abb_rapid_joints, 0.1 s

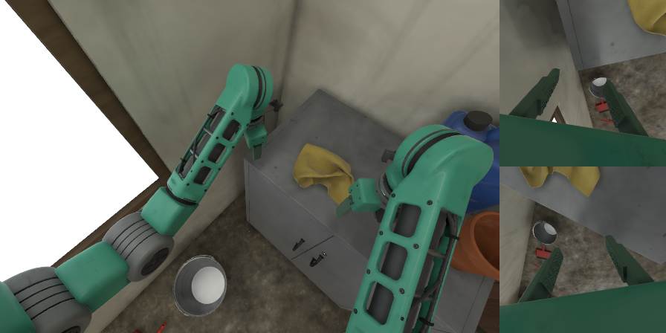R joints -20 9 75 27 122 146 101, 517 -43 1069, -1 0 -100, 66 -75 -1, 74. L joints 5 1 46 71 119 147 87, 520 288 1007, 10 5 -99, -47 -88 -9, 77. Torso joints 367. Base. Head 43 63. Camera 247 43 1570, 34 31 -89, 68 -73 0
T_ROB_R: MoveAbsJ [-20.4,8.6,75.4,27.3,121.9,145.6,101.1], vmax, fine, tool0;
T_ROB_R: g_MoveTo 74.5;
T_ROB_L: MoveAbsJ [4.7,1.3,45.6,71.1,118.7,146.5,86.9], vmax, fine, tool0;
T_ROB_L: g_MoveTo 77.3;
Set_torso [366.8];
Set_base [0.0,0.0,0.0];
Set_head [42.8,62.6];

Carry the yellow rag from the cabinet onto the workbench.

T_ROB_R: MoveAbsJ [-20.6,12.9,69.5,25.9,127.3,138.1,90.4], vmax, fine, tool0;
T_ROB_R: g_MoveTo 63.5;
T_ROB_L: MoveAbsJ [1.3,-0.5,44.1,74.3,122.8,141.0,83.1], vmax, fine, tool0;
T_ROB_L: g_MoveTo 68.3;
Set_base [0.0,-0.1,0.0];
